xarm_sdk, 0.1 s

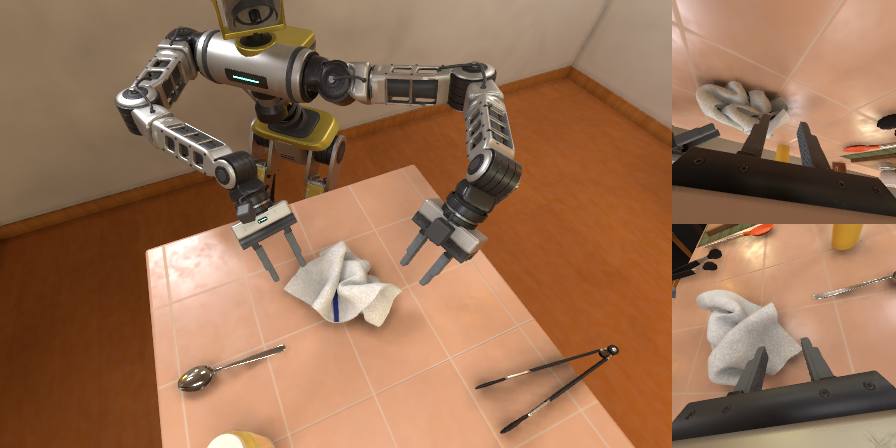R 487 292 55, 40 63 -67, 79 -61 -9, 47. L 414 523 88, 50 -29 -82, 50 87 0, 39. Camera 728 503 628, -53 -23 -81, -38 92 -2
right.set_servo_cartesian([487.2, 291.9, 55.5, -172.2, -47.7, 46.5])
right.set_gripper_position(363)
left.set_servo_cartesian([414.4, 523.2, 87.6, -179.9, 35.1, 150.0])
left.set_gripper_position(301)

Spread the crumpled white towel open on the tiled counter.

right.set_servo_cartesian([487.2, 292.0, 55.2, -172.7, -47.8, 46.8])
left.set_servo_cartesian([414.6, 523.1, 87.3, -180.0, 35.0, 150.0])
